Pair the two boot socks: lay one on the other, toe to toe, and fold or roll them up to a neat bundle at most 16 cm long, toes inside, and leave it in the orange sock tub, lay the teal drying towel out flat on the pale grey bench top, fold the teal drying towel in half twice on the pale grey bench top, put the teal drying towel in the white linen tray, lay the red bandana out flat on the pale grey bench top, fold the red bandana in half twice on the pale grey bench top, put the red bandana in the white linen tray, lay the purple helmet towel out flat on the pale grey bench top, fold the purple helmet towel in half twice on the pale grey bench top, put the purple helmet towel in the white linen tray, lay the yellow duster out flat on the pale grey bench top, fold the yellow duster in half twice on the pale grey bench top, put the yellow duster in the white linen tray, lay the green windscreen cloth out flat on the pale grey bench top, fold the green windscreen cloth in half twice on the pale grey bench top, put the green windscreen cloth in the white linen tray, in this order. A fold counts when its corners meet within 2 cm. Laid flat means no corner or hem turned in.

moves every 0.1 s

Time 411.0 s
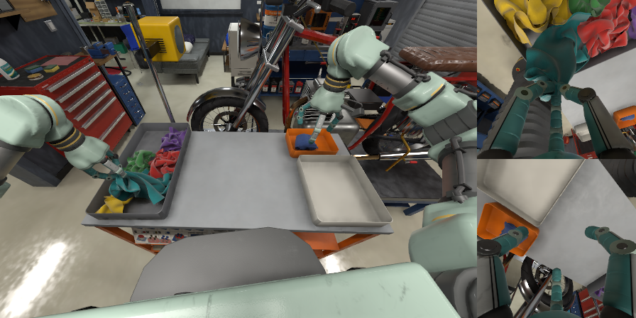C550 R564591359499600500401499489099t500443647i550529647m450529646e611552309 L401606325518598508490494599004t500506647i508494647m488492648e362578263 E493550

L500438502507499485500
L501439501508499483500
L502440502509500483500
L504440502509500482500
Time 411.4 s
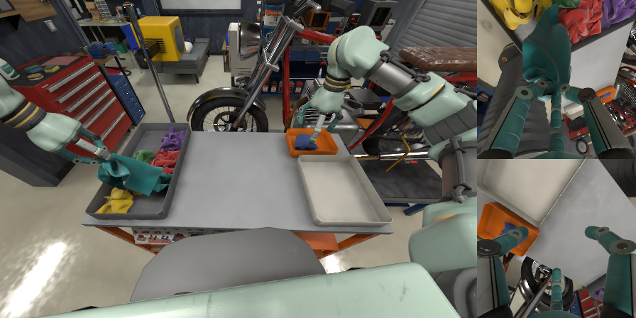C550 R564591359499600500401499489099t500443647i550529647m450529646e610552309 L401586326535592516487488598004t500506647i508494647m488492648e359569261 E493550

L505441503509500482500
L507441503509500482500
R501499499 L510442504509500482500
L513441504509500483500
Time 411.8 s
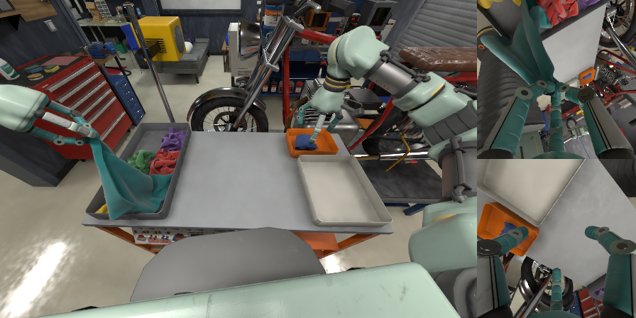C550 R564591359499600500401499489099t500443647i550529647m450529646e611552309 L403567328552582524484481597004t500505647i508494646m488492648e359564262 E493550

L516442504508500483500
L517442505508500484500
L519444505508500484500
L521446505508500485500
